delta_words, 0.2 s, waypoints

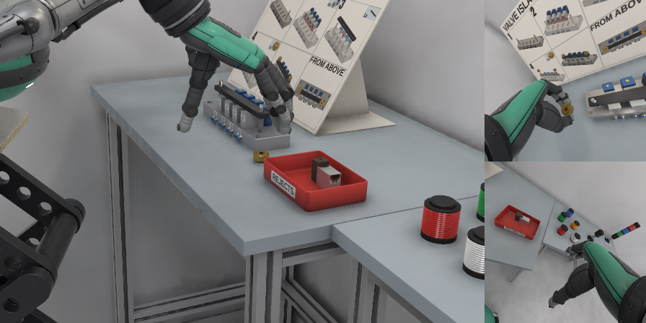R -5 280 851, 0 100 0, 98 0 18, 96, tips 15 -12 123, 21 106 124, 4 106 125, -13 107 122, -28 104 102. L -73 375 1491, 1 100 0, -70 0 -72, 20, tips 15 -30 124, 23 -65 125, 6 -65 125, -10 -42 56, -22 -41 51. Camera 466, 1 36 93, 100 -2 0

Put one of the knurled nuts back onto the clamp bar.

R right 0 L right 13 up 12 near 14 ccw 10 close 15t501484495i500508498m500508497r500500500l500500500
